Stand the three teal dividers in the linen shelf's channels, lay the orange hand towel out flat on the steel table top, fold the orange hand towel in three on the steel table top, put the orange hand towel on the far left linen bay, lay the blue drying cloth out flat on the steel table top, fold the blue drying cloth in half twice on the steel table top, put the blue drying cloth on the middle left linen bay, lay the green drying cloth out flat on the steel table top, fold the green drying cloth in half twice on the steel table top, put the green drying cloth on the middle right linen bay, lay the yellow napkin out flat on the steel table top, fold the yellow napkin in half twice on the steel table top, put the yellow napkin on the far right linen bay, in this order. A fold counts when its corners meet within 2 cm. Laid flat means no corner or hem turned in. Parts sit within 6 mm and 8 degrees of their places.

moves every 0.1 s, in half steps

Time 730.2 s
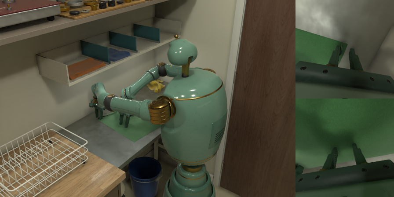C529 R458763645482597481572500431040e522689698 L416763669493600501421494561025e449697603

R515504494
R515504494500496498500
R515504494500496498500
R515504494500496500500
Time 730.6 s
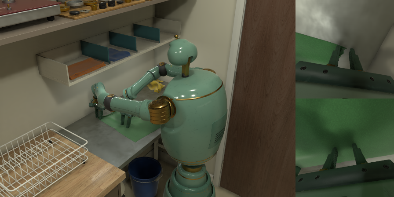C529 R461763644483597481574500433041e523689699 L416763669493600501421494561025e449697603

R515504494500496500500
R515504494500496498500
R515504496500496498500
R515504496500496500500
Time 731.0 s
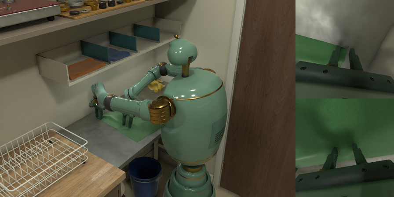C529 R463763643483596480576500435041e524689700 L416763669493600501421494561025e449697603

R515504494502496500500
R517504494501494498500
R515504494
R514504497500496500500
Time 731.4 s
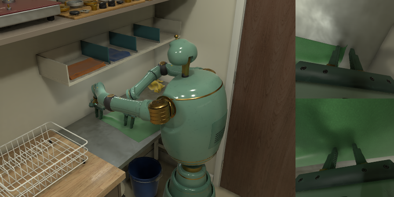C529 R466763642484597480578500437041e524688701 L416763669493600501421494561026e449697603

R512504497
R509504496
R505504497500498498500
hold
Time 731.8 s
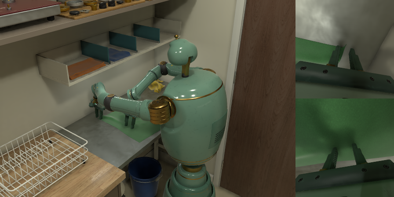C529 R467763641484597480579500438040e525688701 L416763669493600501421494561026e449697603

R504504499
hold
hold
R504492501 L500492500500500502504
R505482503 L500484500
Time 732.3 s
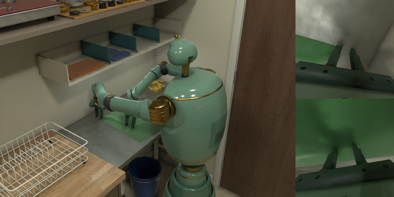C529 R468763641484597480579500439041e525688702 L416763669492600501421493561029e449697603

R505472505 L500480500500500500500
R506470509502500500504 L502482500500500498503
R506476517503502497500 L504486501
R505480528503502495500 L504490501500500500503
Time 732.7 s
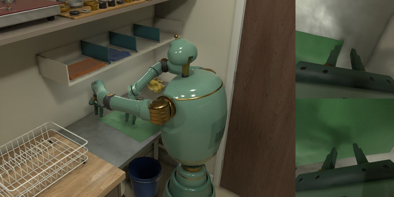C529 R469757643485597481579500438045e526684703 L416759669493600501421494561032e448695602

R504484538503502495500 L504490499500502498500
R500486548505500497500 L503492497498502499504
R500486556505500497500 L503492497498502499500
R499488560505502495505 L505494497500502498503
